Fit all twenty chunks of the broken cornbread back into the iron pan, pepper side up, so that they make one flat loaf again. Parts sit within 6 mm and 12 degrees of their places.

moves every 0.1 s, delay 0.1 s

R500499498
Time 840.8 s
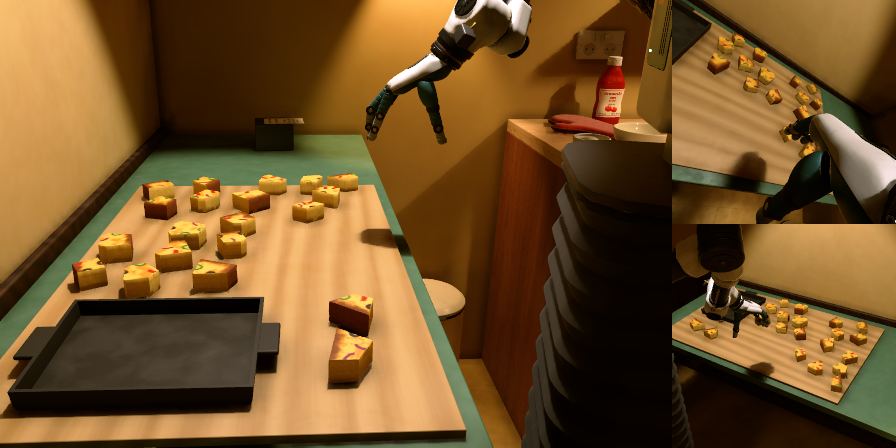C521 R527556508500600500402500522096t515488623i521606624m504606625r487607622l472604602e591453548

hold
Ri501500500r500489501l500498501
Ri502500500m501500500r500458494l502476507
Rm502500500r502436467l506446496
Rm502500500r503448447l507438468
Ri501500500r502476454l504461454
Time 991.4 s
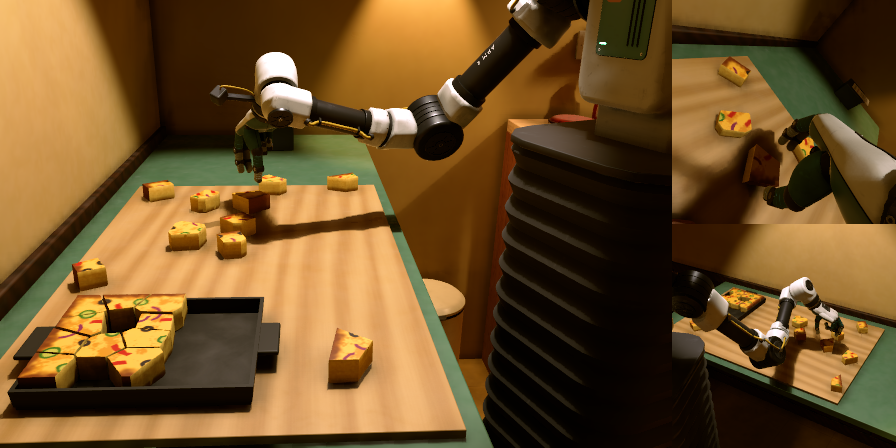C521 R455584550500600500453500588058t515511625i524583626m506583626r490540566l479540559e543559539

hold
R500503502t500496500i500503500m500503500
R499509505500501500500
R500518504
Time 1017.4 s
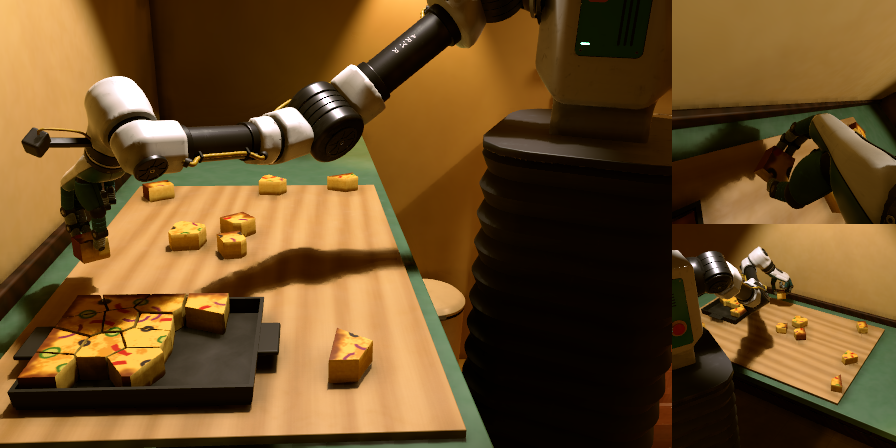C521 R410584459500600500421500561036t515520624i523571625m506571625r490541558l479540553e496550493

R529497476500466499500r499501498l500501498
R529498476500467499500
R529498475499467500500
R529499475499466500500
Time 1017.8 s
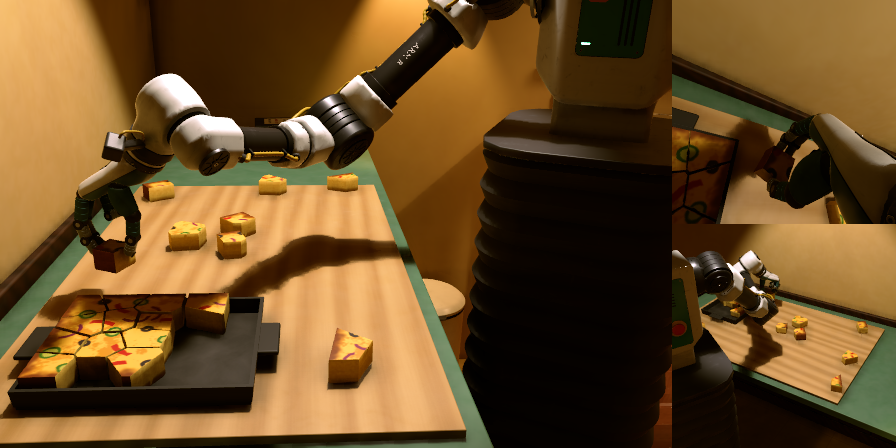C521 R422584449500600501401500517036t515520624i523571625m506571625r490542556l478541551e499554505

R529499475499465500500r500502499
R528498475499466500500
R528498474500466499500
R528498474500467499500
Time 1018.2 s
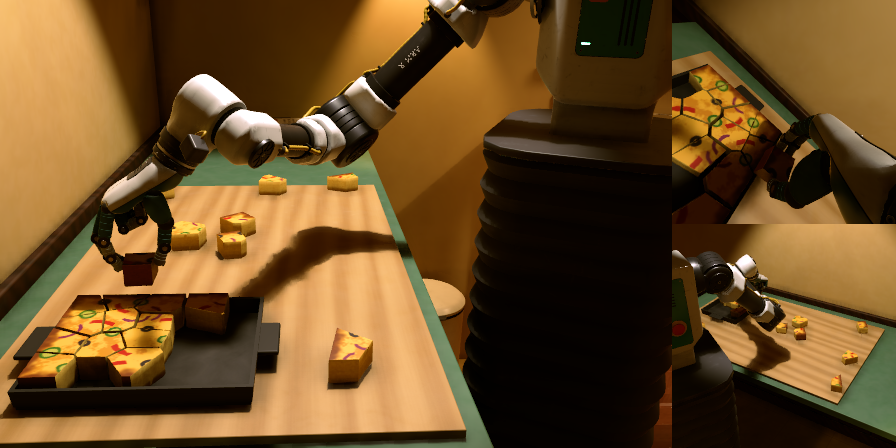C521 R432584440500600500404500473036t515520624i523571625m506571625r490543556l478541551e501555512

R529498474499467500500
R528499475499467500500
R528499475499466500500
R528498474499466499500
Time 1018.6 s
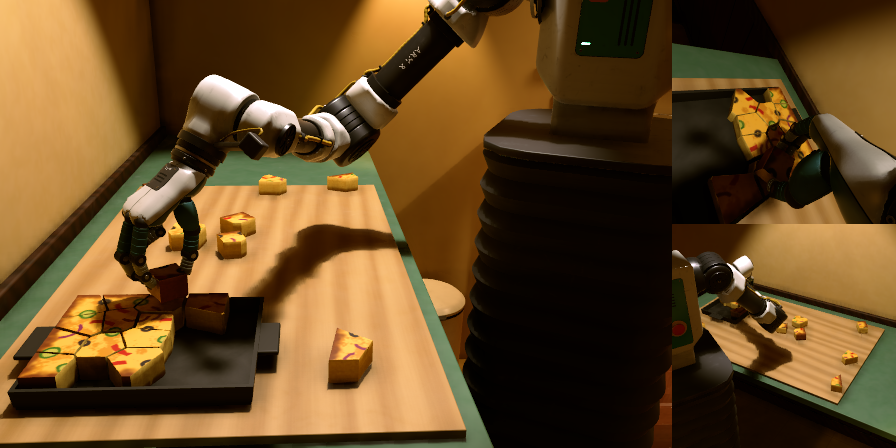C521 R446584428500600501432500427036t515520624i523571625m506571625r490543555l478541551e502555513

R529498474499466499500
R529498474499466500500
R528498475500467500500
R527498475500467500500
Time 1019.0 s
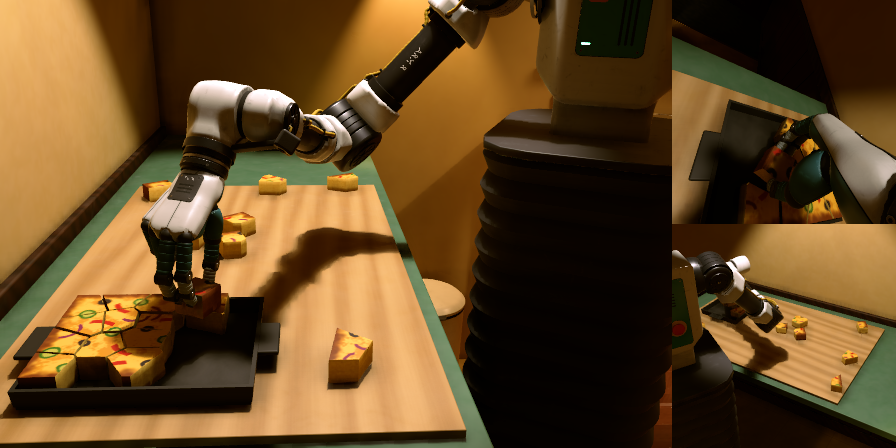C521 R456584419500600500470500405036t515520624i523571625m506571625r490543555l478541551e502556508

R524498478499471499500
R518498484499479499500
R511498491500488500500
R505498496500495500500
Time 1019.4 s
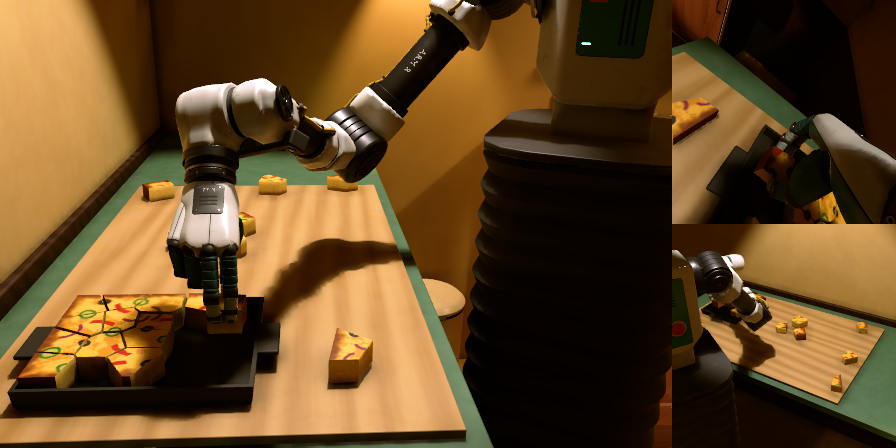C521 R467584409500600500513500401036t515520624i523571625m506571625r490543555l478541551e504558496

R502498500
hold
hold
R501501500500501500500
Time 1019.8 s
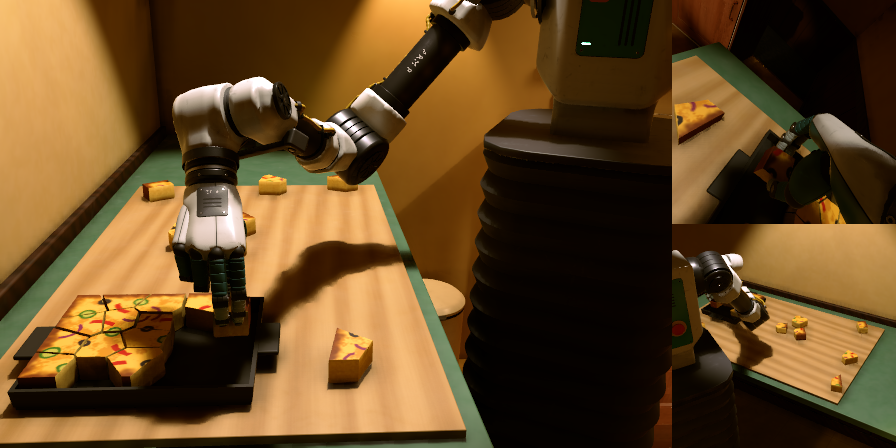C521 R467584409500600500515500401036t515520624i523571625m506571625r490543555l478541551e504558495

R501504500500502500500
R501505500500502500500
R501505500
R501505500500501501500
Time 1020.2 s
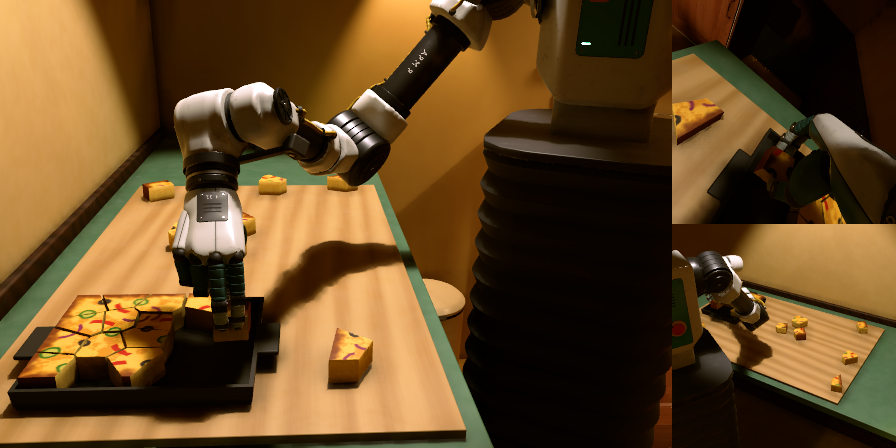C521 R467586409500600500513500401036t515520624i523571625m506571625r490543555l478541551e505559495

R501505500
R502506500
R502507501
R502507501
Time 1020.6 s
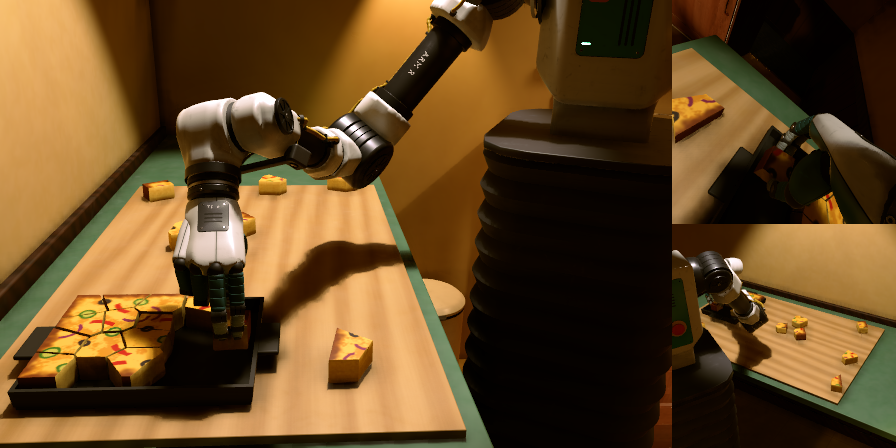C521 R467589409500600500513500401036t515520624i523571625m506571625r490543555l478541551e506560495

R501506500
R502506500
R502507500
R502507500
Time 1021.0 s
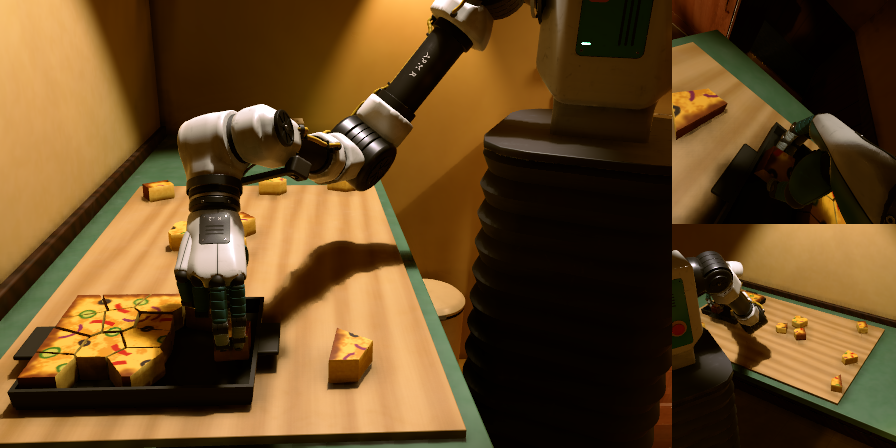C521 R467592409500600500513500401036t515520624i523571625m506572625r490543555l478541551e507561495

R502505500
R501503500
R501502500
hold
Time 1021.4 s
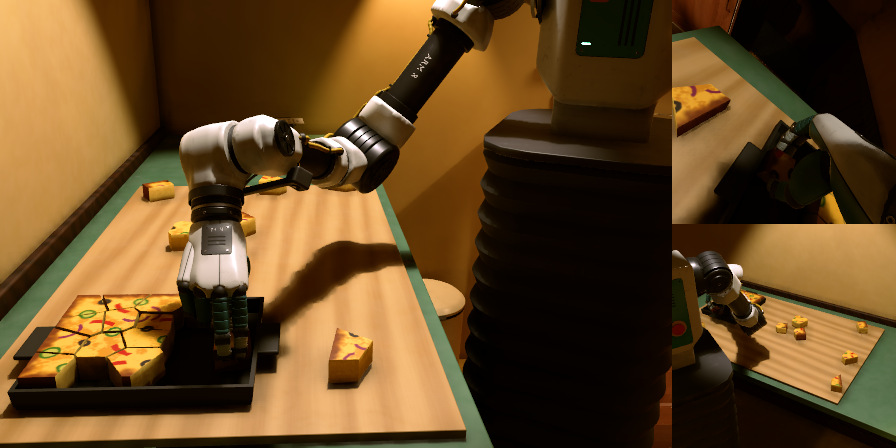C521 R467595409500600500513500401036t515520624i523571625m506571625r490543555l478541551e508561495

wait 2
Rt500504500i500498500m500498500
Rt500499500i500499500m500499500
Rt500498500i500502500m500502500
Rt500496500i500504500m500504500
Rt500490500i500512500m500512500r500499502l500499501
Rm500511500r500496504l500498505
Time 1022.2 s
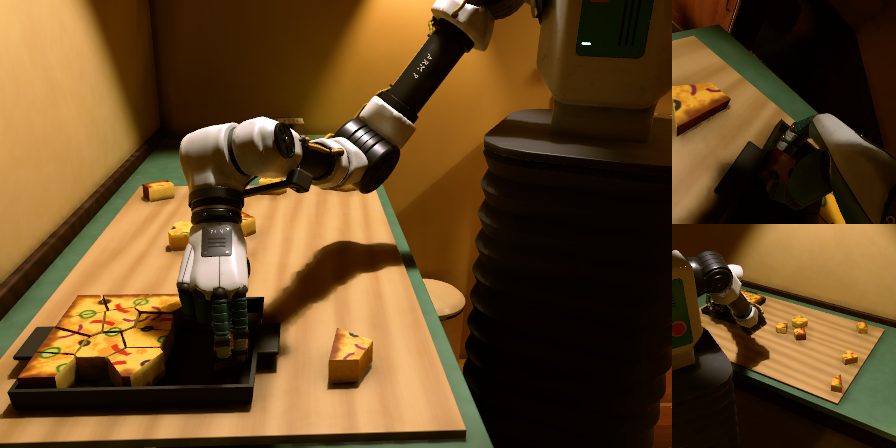C521 R467596409500600500513500401042t515517625i523574625m506574625r490543555l478541551e509561495

Rt500494500r500499505
Rm500502500r500499503
Rr500500506
Rl501500502
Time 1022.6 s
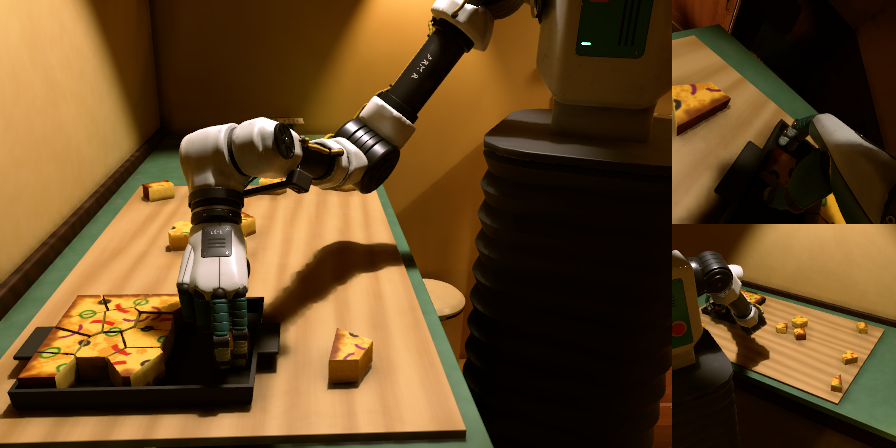C521 R467596409500600500513500401059t515509625i524583625m507584625r490541560l478539556e509562495

R501493500
R501484500r500500502
R499476504500498500500l500500502
R496472510500495499500
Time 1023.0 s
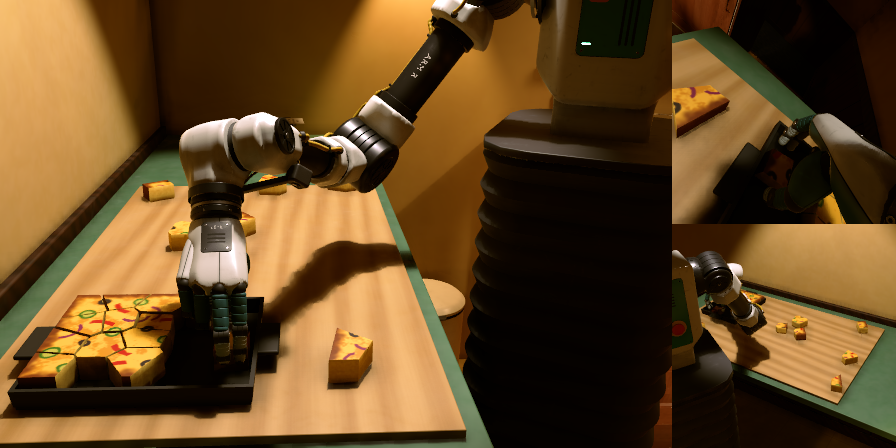C521 R467593408500600500513500401059t515509625i524583625m507584625r490540565l479539557e508561495

R489476521500490499500l500500502
R481487535500483500500
R475495546500477500500
R472498551500474500500
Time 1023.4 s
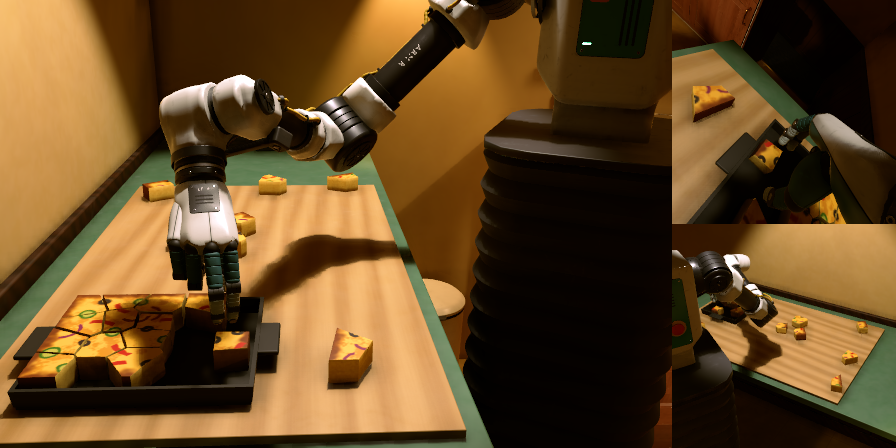C521 R462585417500600500527500404059t515510625i523583625m507584625r490540566l478539559e498552504

R471498552500474500500
R471499552500474499500
R472498551500474499500
R473499550500474500500
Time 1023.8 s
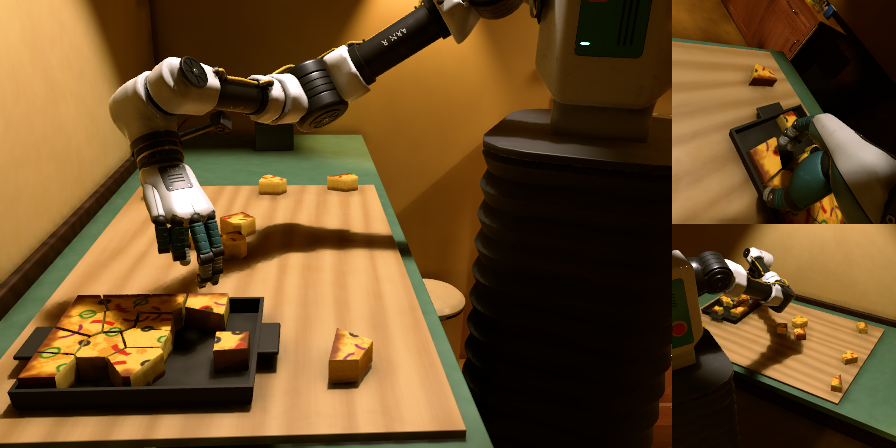C521 R450585439500600500561500421059t515510625i523583625m507584625r490540566l478539560e488539513

R477499542501478500500
R485499530501485500500
R492499518501491500500
hold
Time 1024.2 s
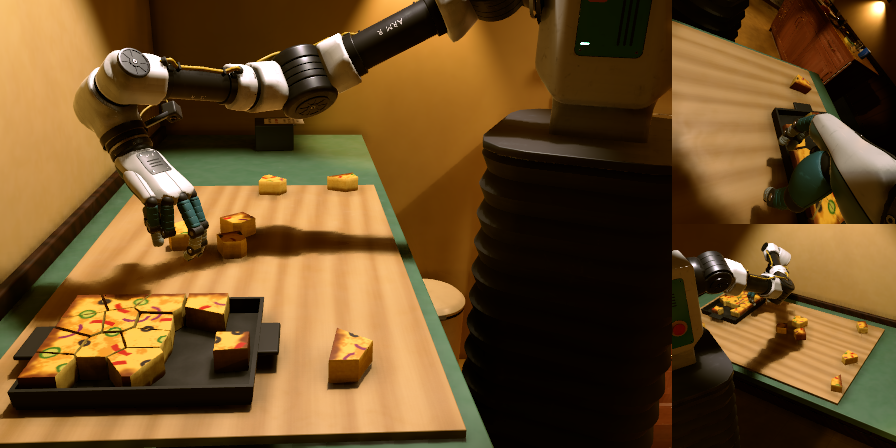C521 R439585457500600499583499445059t515509625i523583625m507584625r490540566l478539560e484533509

R502498502
hold
hold
B496500497
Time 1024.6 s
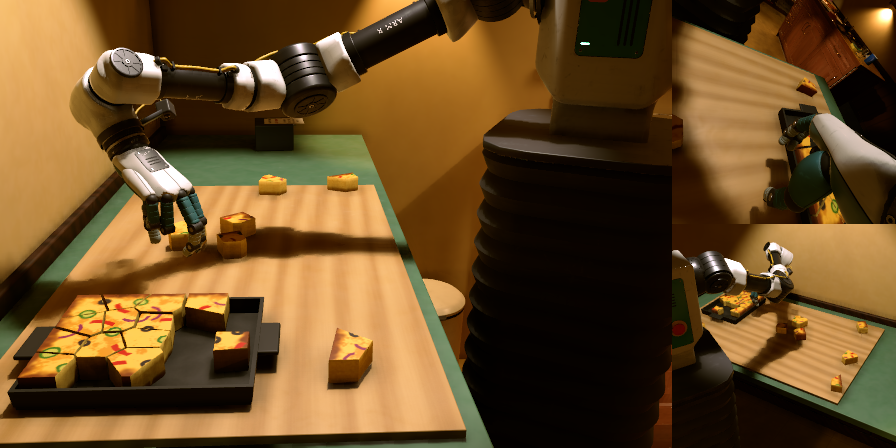C521 R438585458501600500584499446059t515509625i523583625m507584625r490540566l478539560e484533508

B485499489
B469499478
B455499468
B447499462
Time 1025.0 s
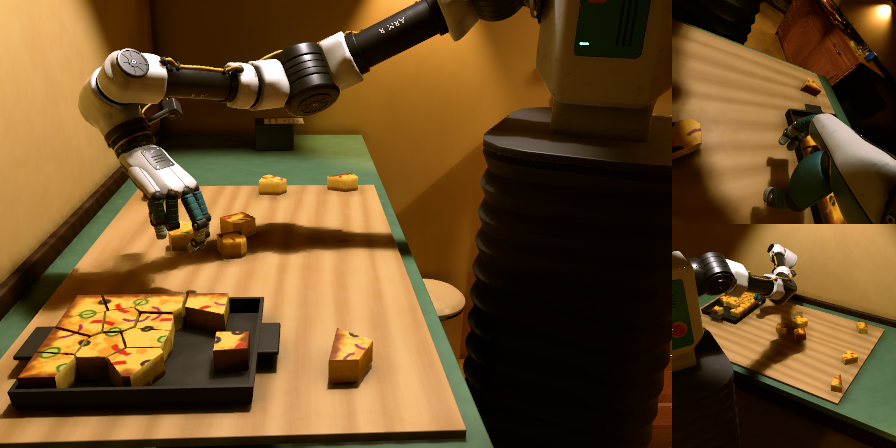C521 R439586468501600500582499443059t515510625i523583625m507584625r490540566l478539560e487533519

B445499460
B451499463
B462499471
B477500483
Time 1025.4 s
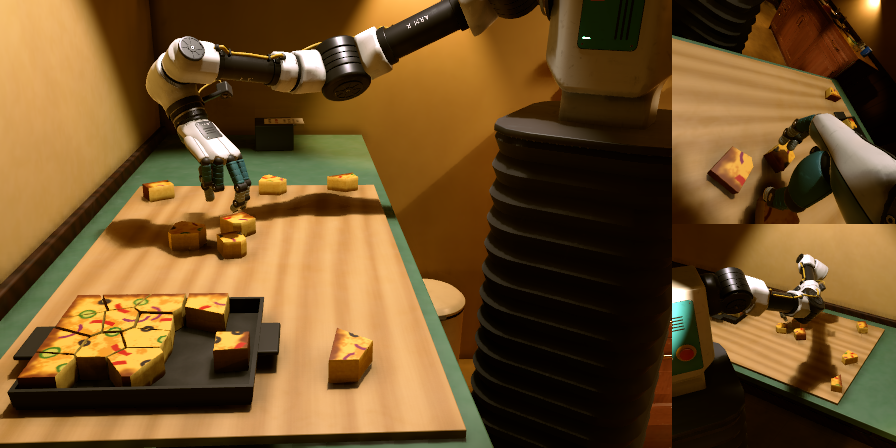C521 R450584510500600499575499434059t515509625i523583625m507584625r490540566l478539560e502533551

hold
hold
hold
hold
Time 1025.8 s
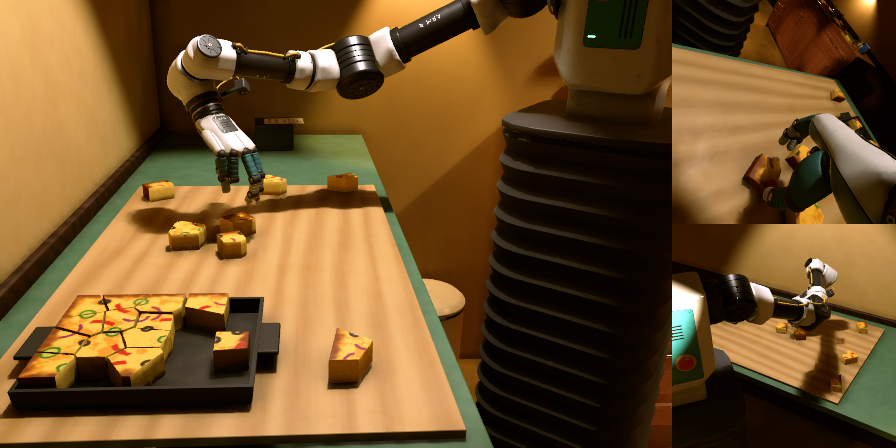C521 R453585517501600500573499432059t515509625i523583625m507584625r490540566l478539560e506534557

R503497505
hold
hold
hold
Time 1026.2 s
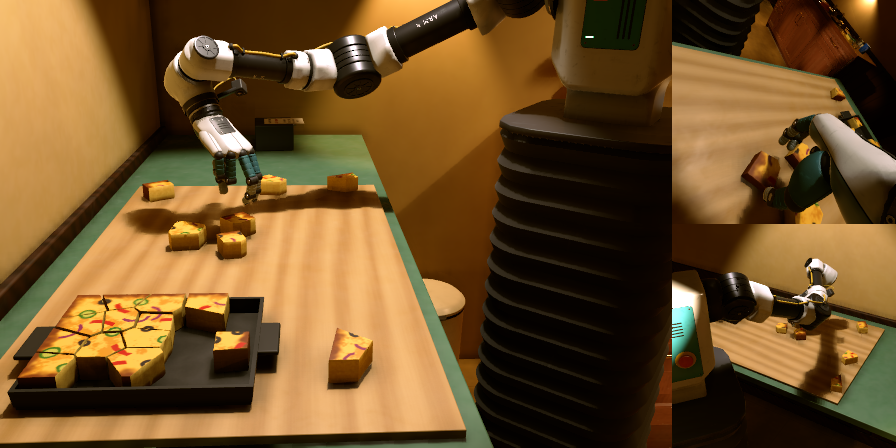C521 R452585518500600500573499432059t515509625i523583625m507584625r490540566l478539560e506533559

hold
hold
R503502497500499500500t500498500i500502500m500502500
R503507494
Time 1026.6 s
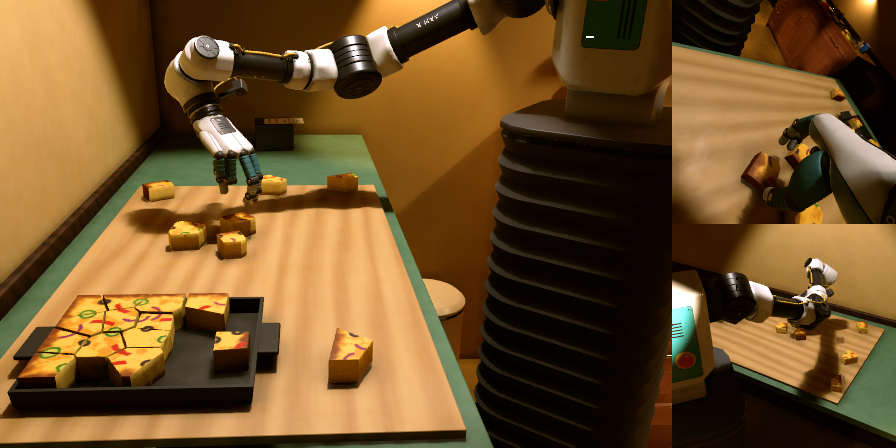C521 R452585517500600500574499432059t515509625i523583625m507584625r490540566l478539560e506534558

R503516495500499501500
R502523498
R502522500
R502515500
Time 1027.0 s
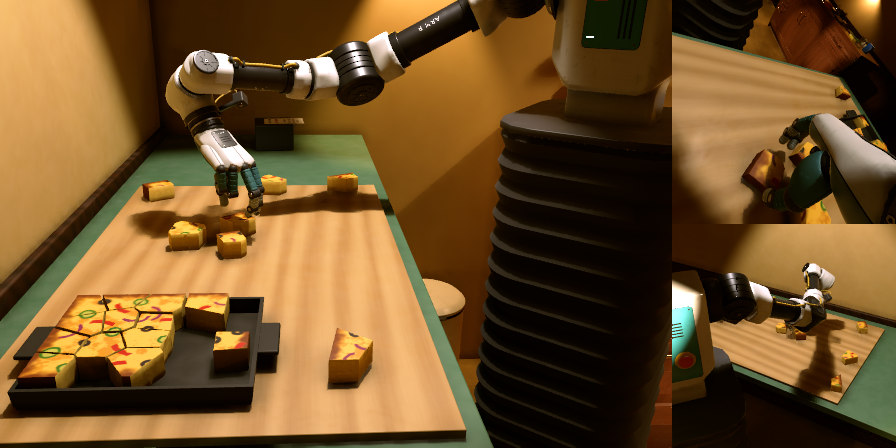C521 R453593516500600500574500433062t515508625i524585625m507585625r490540566l478539560e507537553

R502507501
hold
hold
hold
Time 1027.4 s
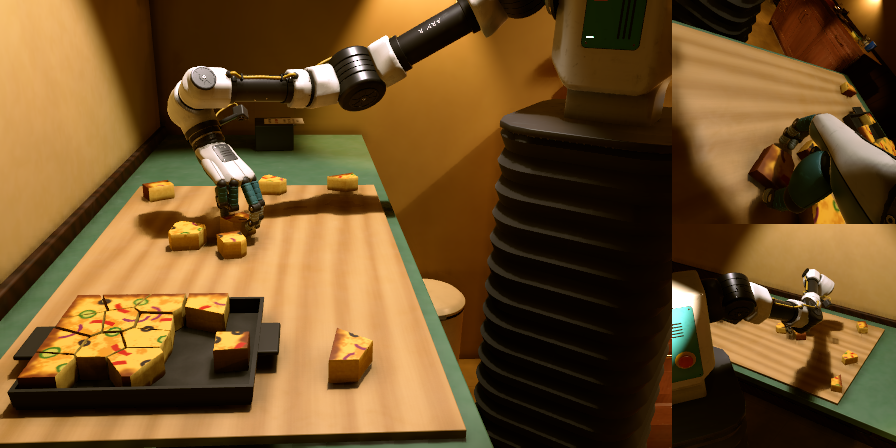C521 R453597516500600500574500433062t515508625i524585625m507585625r490540566l478539560e507538552

Rt500504500i500494500m500495500
hold
Rm500495500
Rt500504500i500495500m500495500
Rt500504500i500495500m500495500
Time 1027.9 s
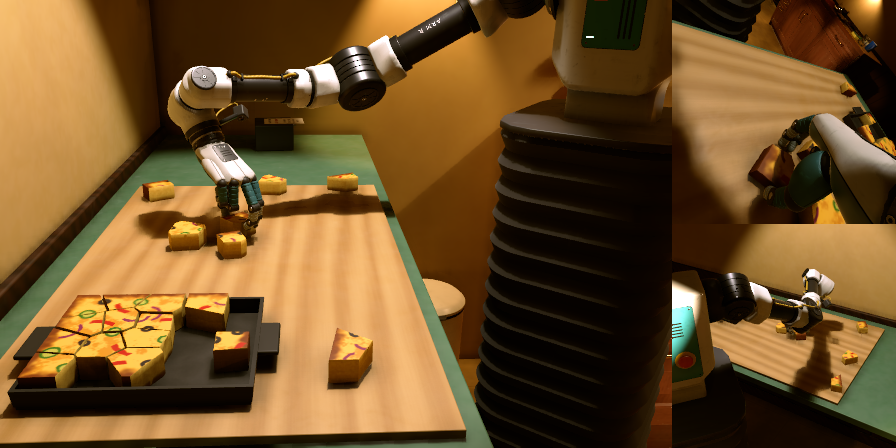C521 R453597516500600500574500433054t515511625i524580625m507581625r490540566l478539560e507538552

Ri500495500m500495500
Rt500504500i500495500m500495500
Rt500500499i500496500m500495500
Rt500503499i500499500m500499499
Rt501508499i500499500m500498499r500500498l501500498
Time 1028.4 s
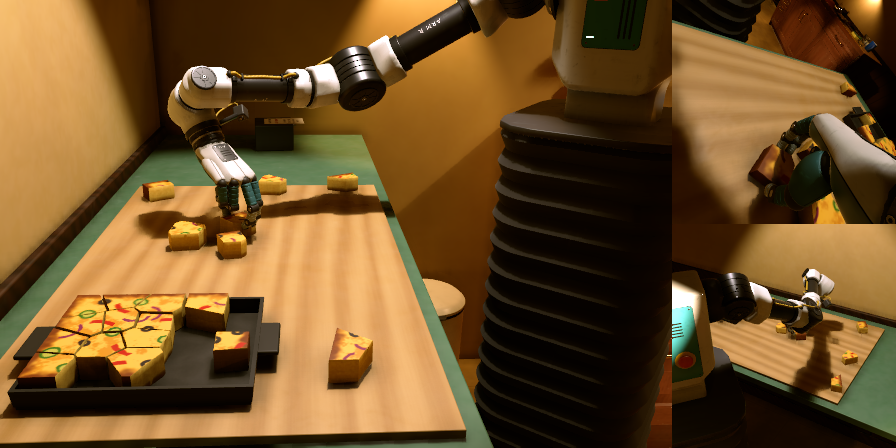C521 R453597516500600500574500433046t515514625i524574625m507575626r490540566l478539560e507538552

Rt501511499i500499500r500500497
Ri500498499m500497499l501500497
R502492499t500509499i500495499m500495499r500500497
R502483499r500500497l501500498
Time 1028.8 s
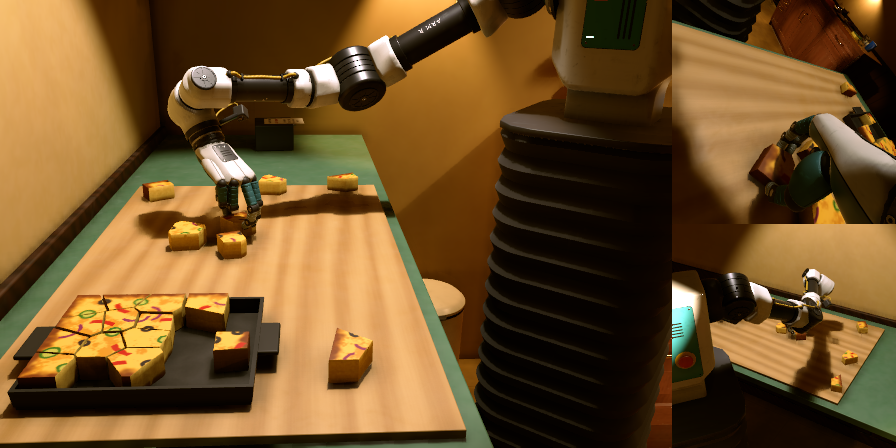C521 R453597516500600500574500433044t515516624i524575625m507575625r490540563l479539557e507538552

R502474499501502500500m499494499l500500498
R502469498501505500500r500500497l500500498
R501472494500511500500
R500484488500521500500m500495499r500501497l500501498
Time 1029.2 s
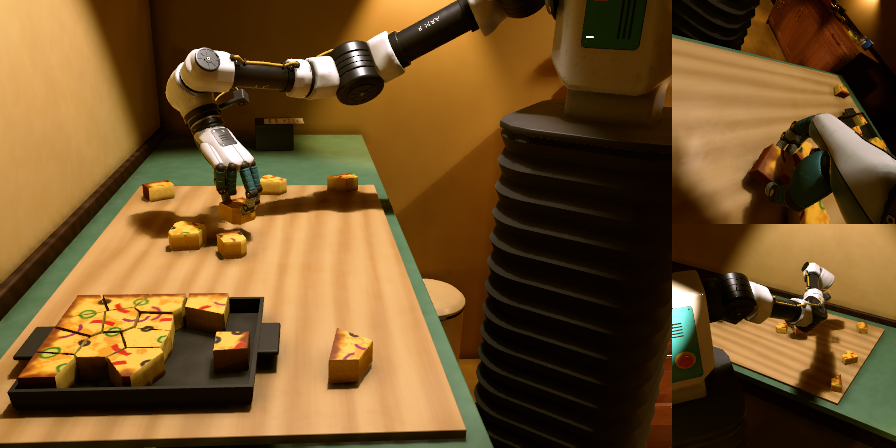C521 R453586515500600501571501429044t515515624i524574625m506575625r490540560l479539554e507534559

R500494483500528500500
R501498480499531500500
R501498479499533500500r500501498l500501498
R500498479499534500500
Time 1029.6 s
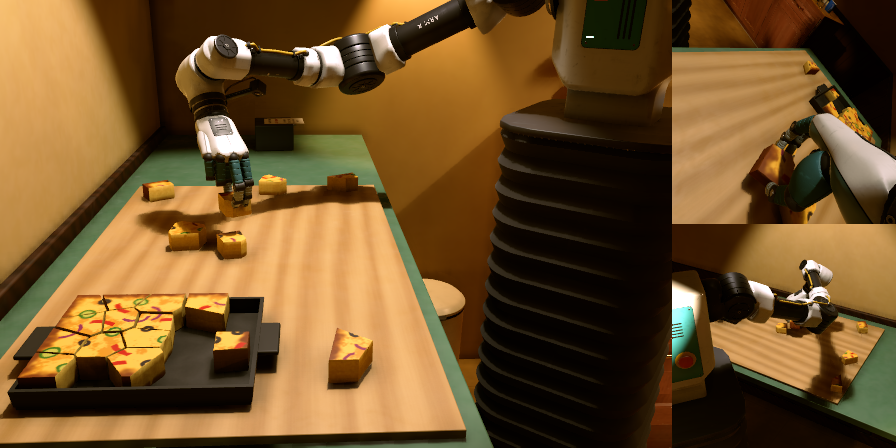C521 R452584509500600501543501410044t515515624i524574625m506575625r490541558l479540553e508533567

R499498479500533501500
R500499479500533501500r499501499l500501499
R500499479499533501500
R499499479499533501500
